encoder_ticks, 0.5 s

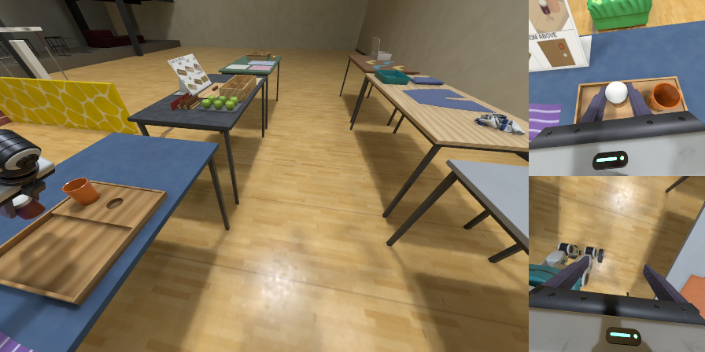R joints 14 119 18 111 -50 108 -152, 285 -390 361, 0 0 -100, 0 -100 0, 128. L joints 60 81 -62 92 44 -93 -84, 417 689 135, 3 67 -74, 100 -5 0, 46. Torso joints 356. Base. Camera 153 6 513, 75 5 -66, 7 -100 0
2211,3400,2256,3306,1480,3275,320,128,2728,2975,1343,3094,2544,989,1093,46,356,0,0,2048

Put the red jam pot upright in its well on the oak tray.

2213,3399,2255,3306,1480,3275,320,128,2778,2760,1274,3026,2477,922,1172,37,356,0,0,2048
